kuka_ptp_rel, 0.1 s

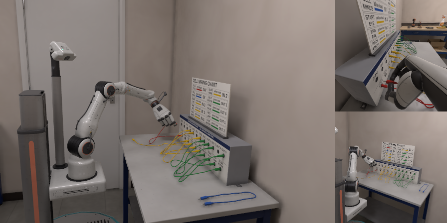R joints -32 24 82 -80 97 124, 705 162 126, 58 -7 -81, -12 -99 0, 0, tips 25 53 154, 26 80 157, 9 64 88, -14 62 78, -32 60 71. Torso joints 283. Base. Camera 16 -1390 573, 37 91 -20, 93 -37 4

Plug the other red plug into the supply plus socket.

GRIP(0.1)
